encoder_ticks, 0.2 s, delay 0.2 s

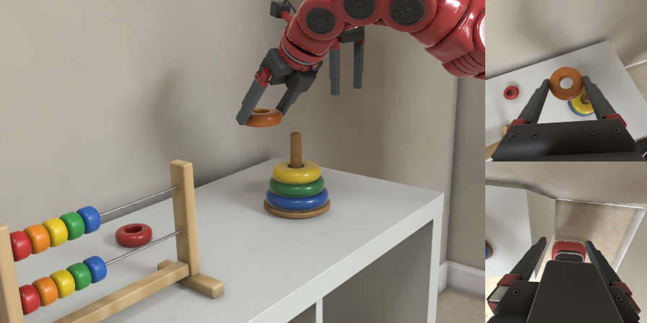R joints -54 25 19 5 10 -33 18, 634 87 148, 0 0 -100, 0 -100 0, 80. L joints 47 9 12 25 62 -33 137, 551 471 171, 65 -16 -74, -25 -97 -1, 66. Torso joints 752. Camera -67 1191 384, 65 -70 -30, -74 -67 -4
1429,2328,2268,2110,2163,1674,2256,80,2587,2151,2190,2333,2750,1678,3606,66,752

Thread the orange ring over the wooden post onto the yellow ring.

1428,2328,2270,2111,2164,1672,2255,80,2623,2144,2214,2342,2886,1651,3516,56,750
